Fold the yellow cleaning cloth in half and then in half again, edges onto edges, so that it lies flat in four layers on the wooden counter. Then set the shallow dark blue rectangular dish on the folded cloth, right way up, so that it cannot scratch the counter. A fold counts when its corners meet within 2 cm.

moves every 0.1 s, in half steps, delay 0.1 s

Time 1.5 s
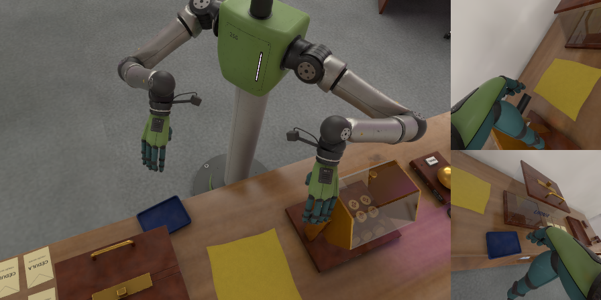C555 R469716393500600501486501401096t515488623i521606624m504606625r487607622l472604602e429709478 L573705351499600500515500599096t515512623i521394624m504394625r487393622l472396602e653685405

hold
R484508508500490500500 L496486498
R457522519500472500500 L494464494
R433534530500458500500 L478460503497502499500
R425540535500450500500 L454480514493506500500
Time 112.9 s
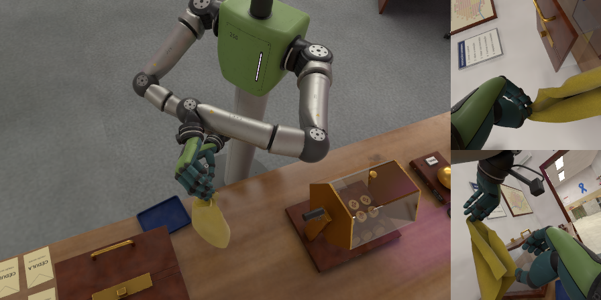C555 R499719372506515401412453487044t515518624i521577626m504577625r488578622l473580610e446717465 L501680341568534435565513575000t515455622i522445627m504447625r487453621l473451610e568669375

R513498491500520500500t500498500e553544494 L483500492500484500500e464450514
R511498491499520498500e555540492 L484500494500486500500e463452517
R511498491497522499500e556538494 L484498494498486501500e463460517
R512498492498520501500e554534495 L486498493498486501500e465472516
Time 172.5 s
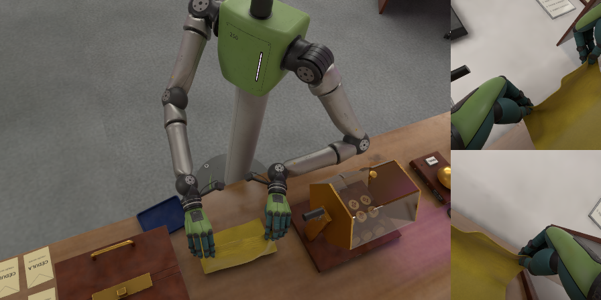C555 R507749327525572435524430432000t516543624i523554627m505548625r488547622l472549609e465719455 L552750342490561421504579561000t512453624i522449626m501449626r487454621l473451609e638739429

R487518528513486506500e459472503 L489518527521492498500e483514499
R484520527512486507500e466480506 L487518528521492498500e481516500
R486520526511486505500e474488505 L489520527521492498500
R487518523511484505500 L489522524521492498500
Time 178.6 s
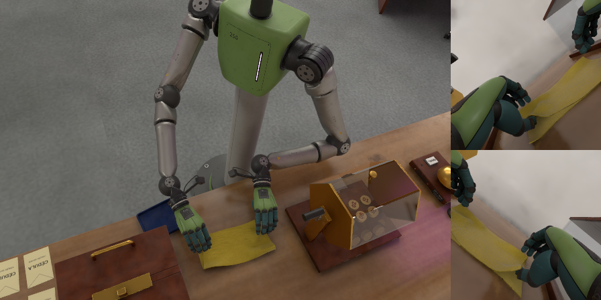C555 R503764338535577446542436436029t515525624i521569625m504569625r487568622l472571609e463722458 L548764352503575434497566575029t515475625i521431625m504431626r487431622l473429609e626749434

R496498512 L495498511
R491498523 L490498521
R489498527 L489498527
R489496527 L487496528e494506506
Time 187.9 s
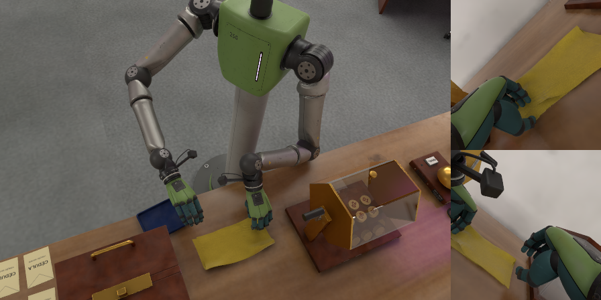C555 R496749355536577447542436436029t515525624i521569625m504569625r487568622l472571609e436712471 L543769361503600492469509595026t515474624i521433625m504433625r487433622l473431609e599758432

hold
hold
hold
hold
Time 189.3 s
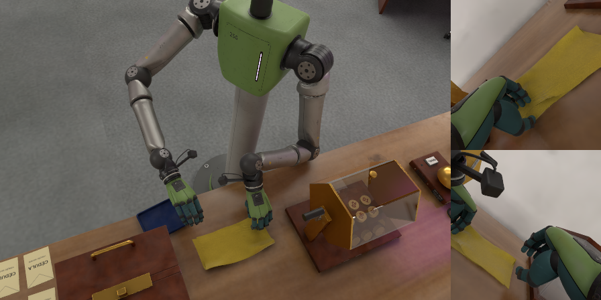C555 R496749355536577447542436436029t515525624i521569625m504569625r487568622l472571609e436712471 L543769361502600493469507595025t515473624i521433625m504433625r487433622l473431609e599758432

hold
L500504500
hold
Lt500501501
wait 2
L500504500503500501500
L500504500506500501500
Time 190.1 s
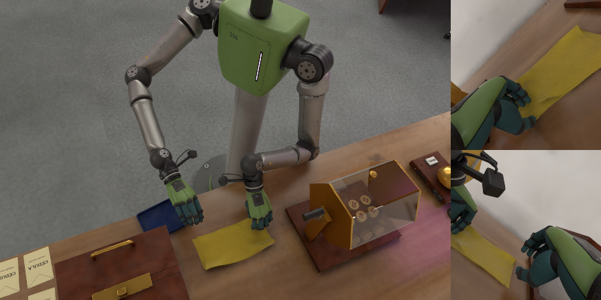C555 R496749355536577447542436436029t515525624i521569625m504569625r487568622l472571609e436712471 L543769361502600495469506595025t515473625i521433625m504433625r487433622l473431609e599758432

hold
L500504500503500501500
hold
Lt501502500
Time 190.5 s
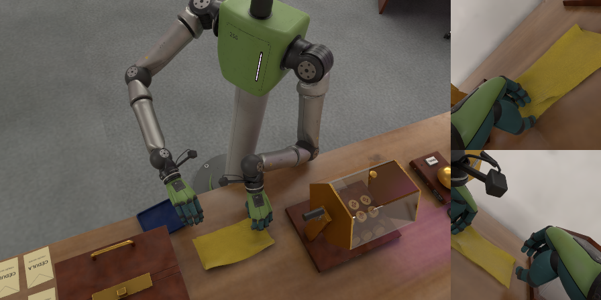C555 R496749355536577447542436436029t515525624i521569625m504569625r487568622l472571609e436712471 L543769361501600497469503595025t515473625i521433625m504433625r487433622l473431609e598758431

hold
hold
L500504500
hold
L500506500503500501500m499499500
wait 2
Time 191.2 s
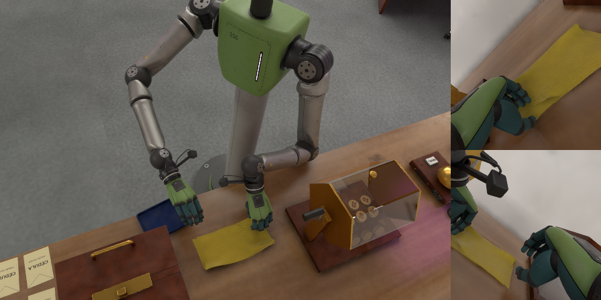C555 R496749355536577447542436436029t515525624i521569625m504569625r487568622l472571609e436712471 L543769361501600498469502595026t515474624i521433625m504433625r487433622l473431609e598758431

hold
Lt501502500
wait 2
L501504502i500499501m501499501
Lt500498500i500501501m501502501r500503500l500503500
L499504503t500496500i500505500m500504500r500505500l500505500
L499506506500500500500t500495500i500506500m500505500r500505500
L498506508t500496500m500505500r500504500l500504500
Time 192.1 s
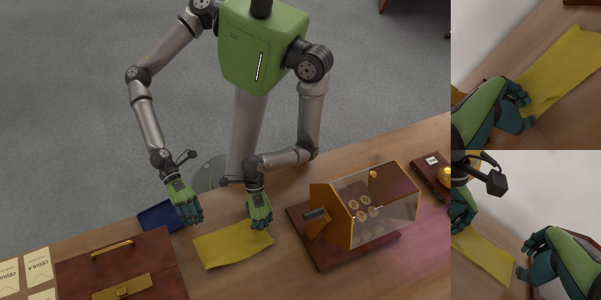C555 R496749355536577447542436436029t515525624i521569625m504569625r487568622l472571609e436712471 L543769361501600497469503595020t515471624i521436626m504436625r487437622l473435609e598758432

L498506508t500498500i500502500m500501500
L497506507t501485495i499510497m500505498r500506500l500506500
L497506507t503471488i499518493m500509496
Lt503471487i499518493m500509497l500504500
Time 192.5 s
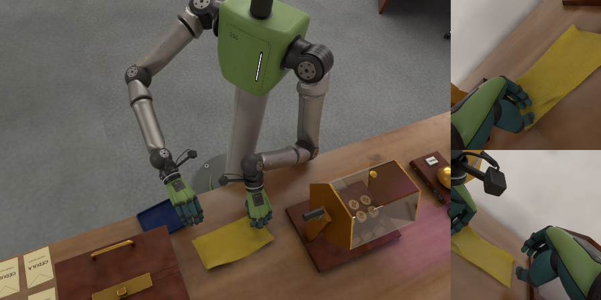C555 R496749355536577447542436436029t515525624i521569625m504569625r487568622l472571609e436712471 L543769362501600497469503595000t516457620i520446623m504442624r487443622l472441609e598758432

L499502503500498500500t502485493i500509496m500505498r500502500l500502500
Lt499514506i501492503m500494503r500495500l500495500
Li500492503
Li500491502
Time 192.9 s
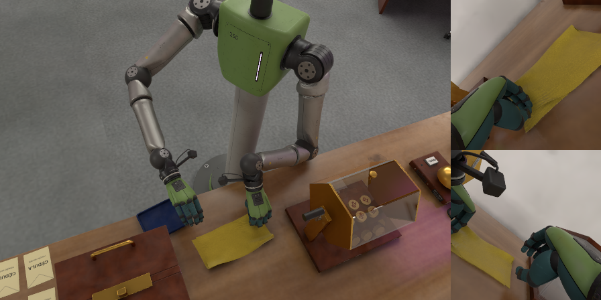C555 R496749355536577447542436436029t515525624i521569625m504569625r487568622l472571609e436712471 L543769363501600497468503595004t515462623i521444624m504442624r487440622l473438609e598758433

Lt500505501i500491502m500497501
L500500500
Lt500504501i500494502m500498501
hold
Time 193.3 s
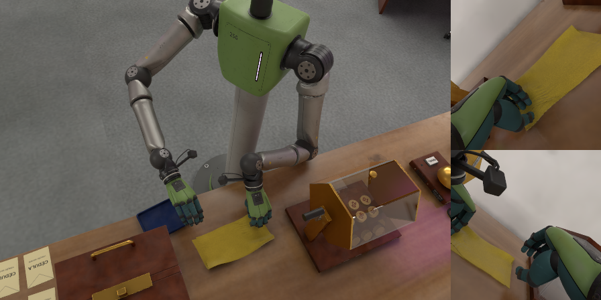C555 R496749355536577447542436436029t515525624i521569625m504569625r487568622l472571609e436712471 L542769363501600497468503595013t515467624i521437626m504439625r487439622l473437609e598758432

Lt500501500
Lt500499500
Li501497500
L502496499t500505500i501492500m500494500r500494500l500494500
L502486499t500512500i501485499m500486499r500490500l500489500
L503476493497498499500t500516500i500483499m500482499r501489500l500487500
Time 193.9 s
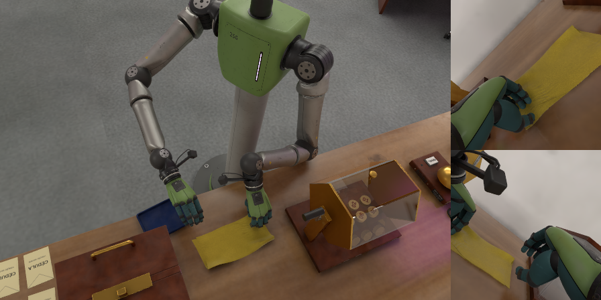C555 R496749355536577447542436436029t515525624i521569625m504569625r487568622l472571609e436712471 L543767362501600497468503595026t515472625i522429626m504432625r487433622l473431609e597758432

L507476488494496499500t500518500i499486500m500484500r501487500l500486500
L512480482493492497500t500518500i499488500m500485501r500485500l500484500
L515482476491490497500t500518499i500487500m500485500r500483501l500485498
L515484476489490495500t500517500i500485500m500484500r500479500l500487496
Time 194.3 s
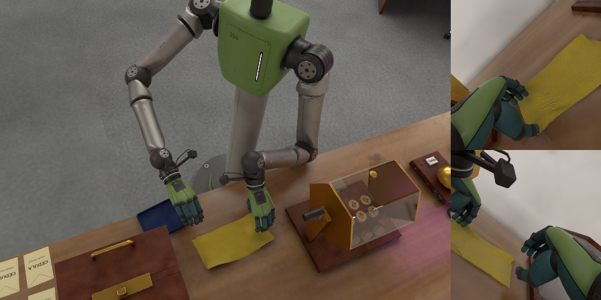C555 R496749355536577447542436436029t515525624i521569625m504569625r487568622l472571609e436712471 L545763359503600492463508593069t515495625i521411626m504411626r488415622l472410609e597757429

L516484477489490495500t500517499i500487500m500483500r500480499l500487495
L511488483493494497500t501511498i500492499m500488500r500488499
L504494492i500494498r500493499l500494497
Li500496499
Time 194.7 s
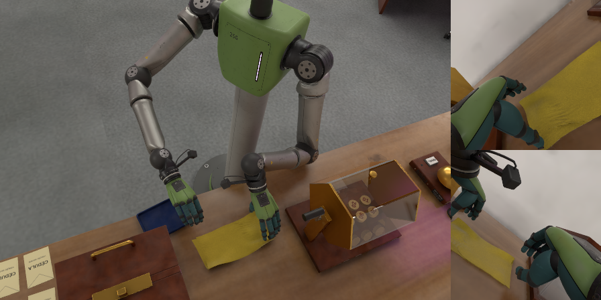C555 R496749355536577447542436436029t515525624i521569625m504569625r487568622l472571609e436712471 L548760355506599487459514590096t515511623i521397625m504394626r488395622l472398603e597757427

Ll500498499
Lt500501500
hold
Lt500499500i500496498m500495499r499495499l499498499
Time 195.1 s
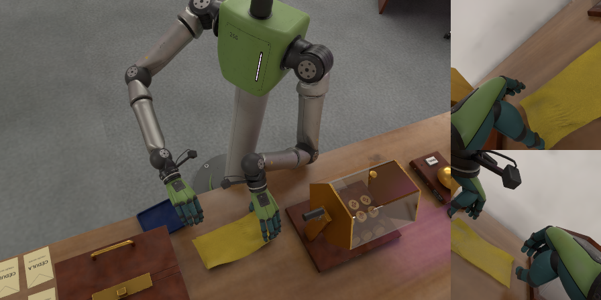C555 R496749355536577447542436436029t515525624i521569625m504569625r487568622l472571609e436712471 L548760355506599487459514590096t515513623i521394624m504394626r488393621l472396602e597757427

Lt500499500i501489495m500487497r499488496l497494496
hold
Lt500501500m500492498
hold
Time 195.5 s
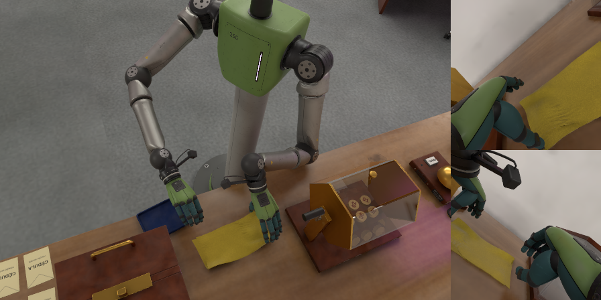C555 R496749355536577447542436436029t515525624i521569625m504569625r487568622l472571609e436712471 L548760355506599487459514590096t515512623i522383619m504381623r487382618l470391599e597757427

Lm500499500
hold
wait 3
L500512500500498500500
L500522500
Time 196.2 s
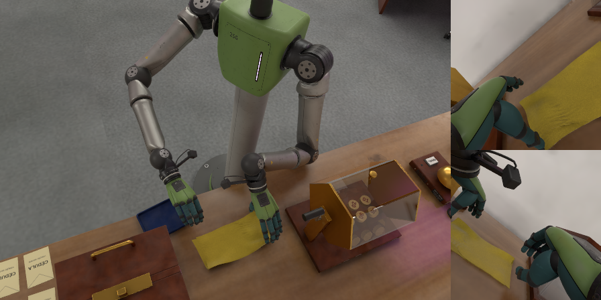C555 R496749355536577447542436436029t515525624i521569625m504569625r487568622l472571609e436712471 L548761355506599487459514590096t515512623i522383619m504380623r487382617l470391599e597757428

L497526499503498501500
L497522499
L500518500
L500512500
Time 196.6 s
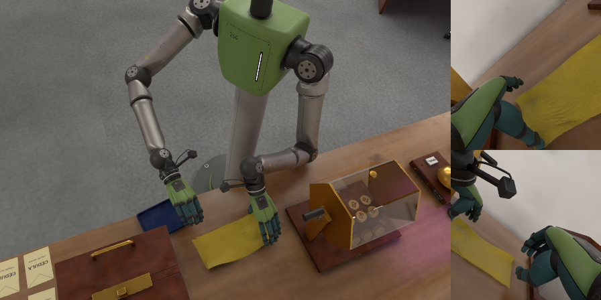C555 R496749355536577447542436436029t515525624i521569625m504569625r487568622l472571609e436712471 L547766355505599489458513590096t515512623i522383619m504380623r487382617l470391599e597757430

L500510500
L498508501
L500506500500498500500
L500502500
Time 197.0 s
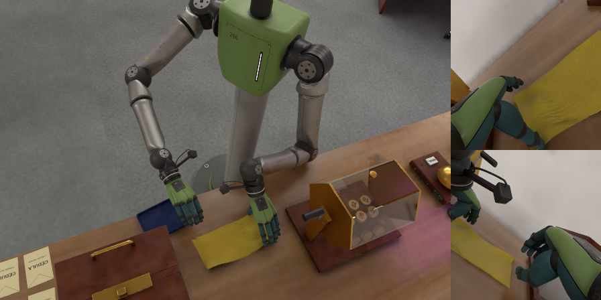C555 R496749355536577447542436436029t515525624i521569625m504569625r487568622l472571609e436712471 L547768355506599489458513590096t515512623i522383619m504380623r487382617l470391599e597758430

hold
hold
L500502500
L500504500
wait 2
Li499515506m500515503r501513504l502508505
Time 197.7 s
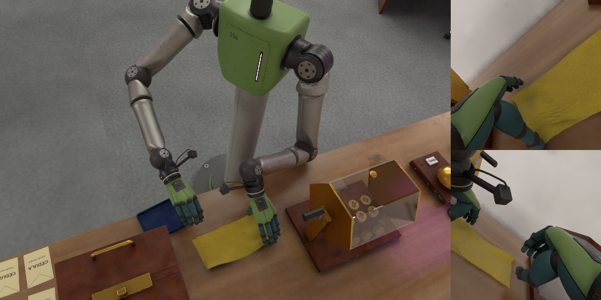C555 R496749355536577447542436436029t515525624i521569625m504569625r487568622l472571609e436712471 L547768355505599489457512589096t515512623i522383619m504380623r487382617l470391599e597758430

Lm500519505r500517506l502511506
Li500512504m500519503r500515504l502511506
Li500506501m500515501r500511501l501507504
Li500505500m500510499r500507500
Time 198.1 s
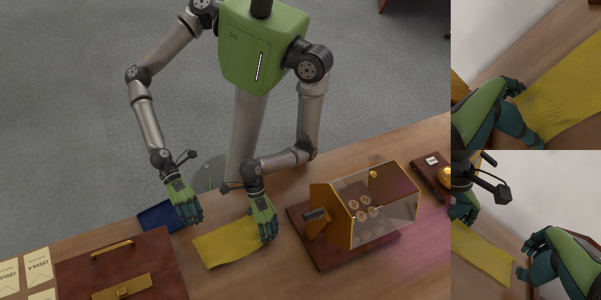C555 R496749355536577447542436436029t515525624i521569625m504569625r487568622l472571609e436712471 L547768355505599489457512589096t515512623i521399625m504403627r487401623l472403606e597758430

Li500506500m500508498r500507499
Li500507500m500504499r500506499
Li500506500
hold
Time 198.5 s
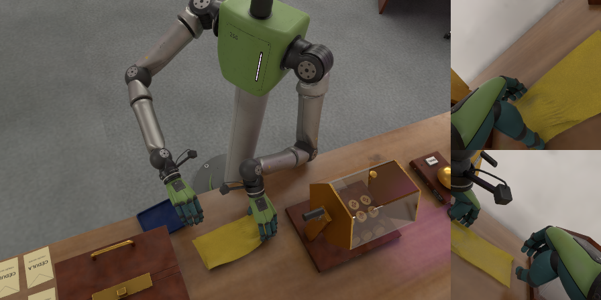C555 R496749355536577447542436436029t515525624i521569625m504569625r487568622l472571609e436712471 L547768355505599489457512589088t515513623i521408625m504410625r487409621l473407608e597758430

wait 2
L500504500503500501500
L500506500505500504500
L502506499507500503500
L502506499507500503500e503498493
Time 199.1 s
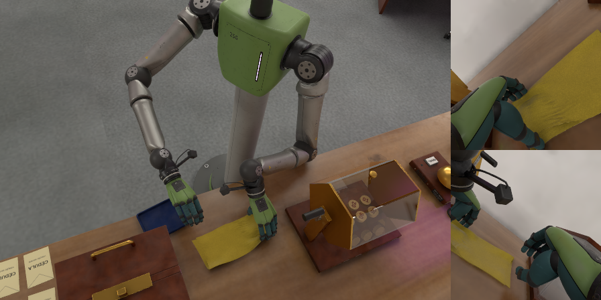C555 R496749355536577447542436436029t515525624i521569625m504569625r487568622l472571609e436712471 L547768355504600492457509590088t515512623i521409625m504410625r487409621l473407608e596758430

L501508497507500503500
L501506497506500501500
L500504500503500501500
hold
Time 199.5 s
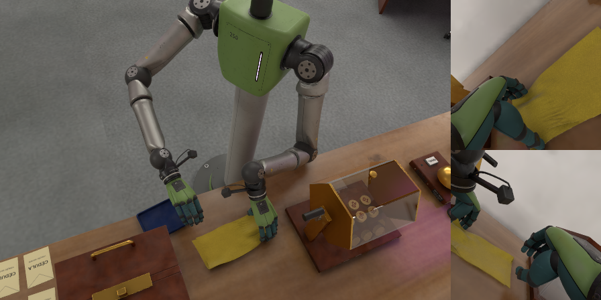C555 R496749355536577447542436436029t515525624i521569625m504569625r487568622l472571609e436712471 L547769355502600497457504590088t515513623i521409625m504410625r487409621l473407608e596757429

hold
L500504500
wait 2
Li499501502m500485500r501491500l499490495
hold
Li499499501r500491500
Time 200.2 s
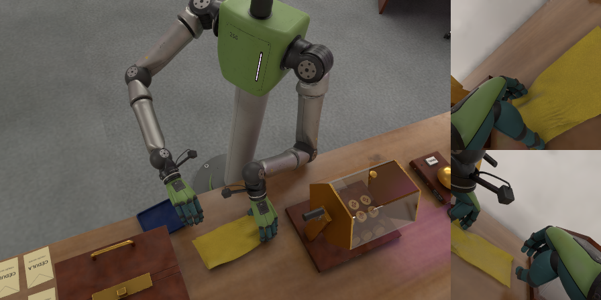C555 R496749355536577447542436436029t515525624i521569625m504569625r487568622l472571609e436712471 L547769355502600497457504590092t515513623i521409626m504401626r488404622l472402606e596757429

Li500495499r500493500
Li500494499
hold
hold
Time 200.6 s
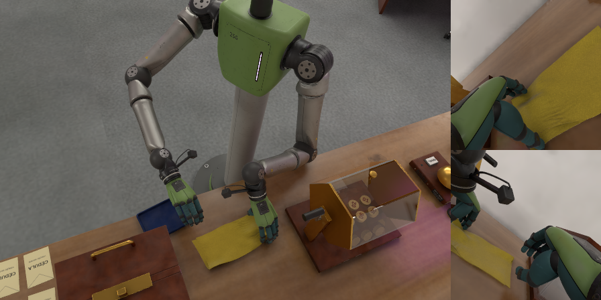C555 R496749355536577447542436436029t515525624i521569625m504569625r487568622l472571609e436712471 L547769355502600497457503590096t515513623i521403626m504395625r488395622l472399604e596757429

Li500498500
hold
Li500498500
Li500497500
Li500497499
Li500496499
Li501491497m500495500r499495499
hold
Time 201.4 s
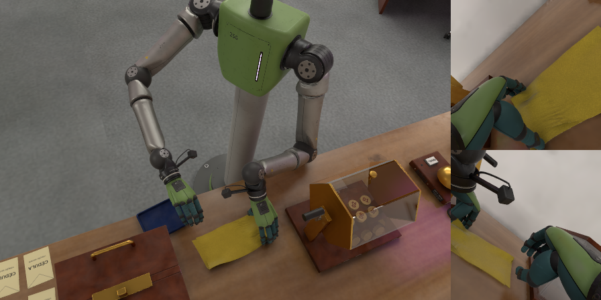C555 R496749355536577447542436436029t515525624i521569625m504569625r487568622l472571609e436712471 L547769355502600497457503590096t515513623i521394624m504394625r488394621l472398604e596757429

hold
hold
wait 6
L498500501491500497500
L498494504483500492500
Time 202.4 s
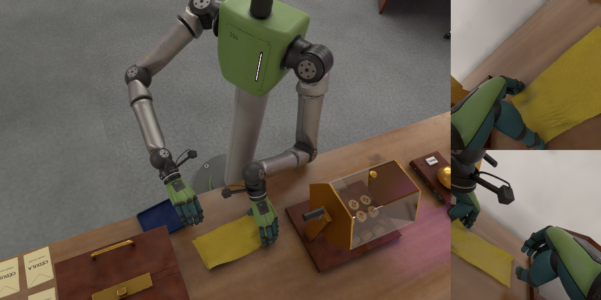C555 R496749355536577447542436436029t515525624i521569625m504569625r487568622l472571609e436712471 L547769355502600496457504590096t515513623i522390623m504390625r487390621l472398604e596757429

L499492506479502490500
L499492506479500490500
L497494507479500490500
L496494505479500490500
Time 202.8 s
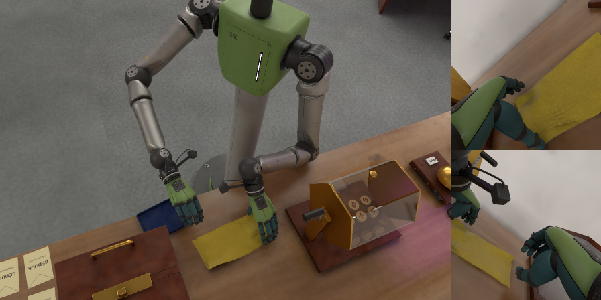C555 R496749355536577447542436436029t515525624i521569625m504569625r487568622l472571609e436712471 L547767355508598482457519588096t515513623i522390623m504390625r487390621l472398604e598758431

hold
hold
hold
Li500504501m500513501r500510502l500511505
